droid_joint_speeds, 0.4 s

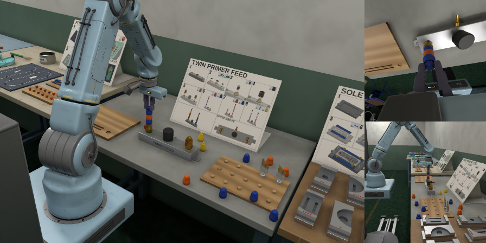R joints -14 26 -2 113 -11 47 0, 502 102 150, 0 0 -100, -1 -100 0, 17. Torso joints 507. Base. Camera -341 -562 662, 76 45 -47, 54 -84 7

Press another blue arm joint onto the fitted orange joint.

[0.01, 0.00, 0.00, 0.00, 0.00, 0.00, -0.01, 0.52, 0.000, 0.000, 0.000, 0.000]
